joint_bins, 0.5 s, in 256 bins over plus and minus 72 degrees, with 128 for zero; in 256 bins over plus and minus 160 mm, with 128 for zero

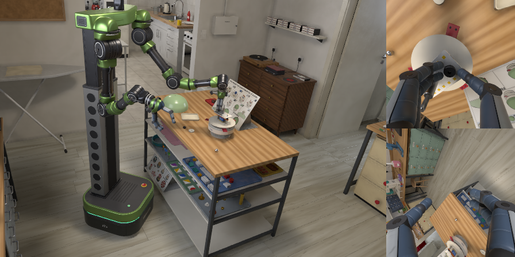R joints 27 -10 141 26 -55 154, 505 -362 325, 62 -12 -78, -78 -1 -62, 72, tips 0 -45 145, 12 44 147, -12 44 147. L joints 2 36 70 -37 -105 -96, 667 291 186, 1 -7 -100, -10 99 -7, 26, tips 0 22 145, 12 -21 146, -12 -21 146. Torso joints 717. Base. Camera 1010 -1755 1093, -22 86 -47, 95 29 9

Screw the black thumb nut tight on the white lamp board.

128 128 128 128 128 128 147 128 128 128 128 128 128 128 128 128 128 127 129 128 131 123 0 128 117 123 128 137 125 128 137 125 128 128 128 128
